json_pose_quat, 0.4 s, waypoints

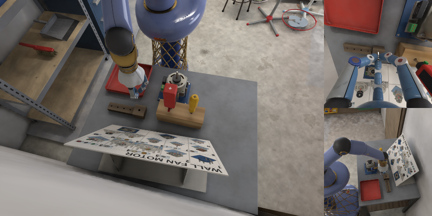R 525 16 129, 0 -1 -100, 36 93 -2, 5, tips 0 -9 146, 9 6 146, -10 6 147. Base. Camera 830 219 688, -41 -14 -90, -23 97 -5
{"arm": {"position": [0.525, 0.016, 0.129], "rotation": [0.001, -0.184, -0.983, 0.008], "gripper": 0.005, "thumb": [0.000, -0.009, 0.146], "index": [0.009, 0.006, 0.146], "middle": [-0.010, 0.006, 0.147]}, "base": [0.000, 0.000, 0.000]}

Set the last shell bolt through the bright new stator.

{"arm": {"position": [0.490, 0.063, 0.142], "rotation": [0.007, -0.420, -0.907, 0.018], "gripper": 0.000, "thumb": [0.000, -0.006, 0.145], "index": [0.005, 0.004, 0.144], "middle": [-0.005, 0.003, 0.144]}}
